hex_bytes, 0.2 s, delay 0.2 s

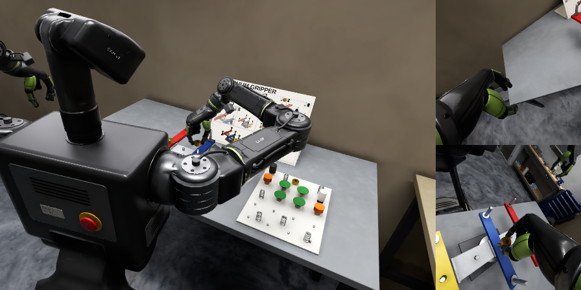R -42 517 842, 0 100 0, -98 0 -18, 11, tips 15 28 124, 15 63 125, 6 45 63, -10 42 56, -22 42 51. L -568 395 857, 0 100 0, -25 0 -97, 42, tips 15 -19 124, 23 -76 125, 6 -76 125, -10 -40 66, -21 -39 59. Base. Camera 660, 3 53 85, 100 -6 0

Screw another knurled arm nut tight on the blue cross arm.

80D7FB809800800800FFF8008008008008008008008008008008008008008008008008008008008008008E7800800800800800800800800800800800800800800800800800800
